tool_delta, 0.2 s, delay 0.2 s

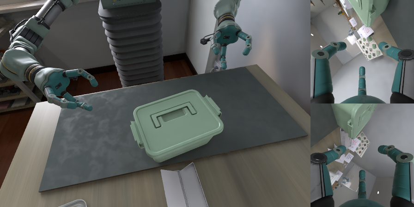R -228 320 300, 88 26 -40, 24 -97 -11, 83, tips 0 -50 147, 43 24 146, -43 25 146. L 230 321 466, -16 26 -95, 5 97 25, 84, tips 0 50 146, 43 -25 147, -43 -25 146. Base. Camera 554, -5 76 64, 100 7 0

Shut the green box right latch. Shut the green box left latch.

done
